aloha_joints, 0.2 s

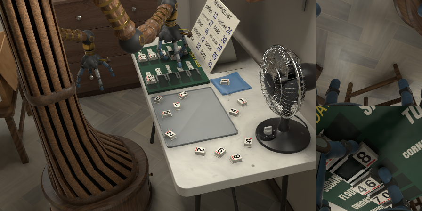R joints -8 17 -34 80 10 -94 -126, 560 76 776, 0 0 -100, -97 23 0, 59, tips 0 -39 179, 146 0 157, 0 39 179, -146 0 157. L joints -1 -30 23 89 13 -62 65, 198 419 567, 0 0 -100, 0 -100 0, 195, tips 0 110 179, 110 0 179, 0 -110 179, -110 0 179. Torso joints 508. Base. Camera -242 -1572 1774, 31 75 -58, 90 -44 -8
[-0.023, -0.526, 0.408, 1.561, 0.226, -1.082, 1.128, 1.00, 0.000, 0.110, 0.179, 0.110, 0.000, 0.179, 0.000, -0.110, 0.179, -0.110, 0.000, 0.179, -0.133, 0.302, -0.599, 1.397, 0.169, -1.641, -2.191, 0.30, 0.000, -0.039, 0.179, 0.146, 0.000, 0.157, 0.000, 0.039, 0.179, -0.146, 0.000, 0.157, 0.508, 0.000, 0.000, 0.000]

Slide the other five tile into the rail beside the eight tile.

[-0.023, -0.526, 0.408, 1.560, 0.226, -1.082, 1.128, 1.00, 0.000, 0.110, 0.179, 0.110, 0.000, 0.179, 0.000, -0.110, 0.179, -0.110, 0.000, 0.179, -0.129, 0.309, -0.597, 1.413, 0.173, -1.663, -2.194, 0.30, 0.000, -0.040, 0.178, 0.145, 0.000, 0.158, 0.000, 0.040, 0.179, -0.146, 0.000, 0.157, 0.508, 0.000, 0.000, 0.000]
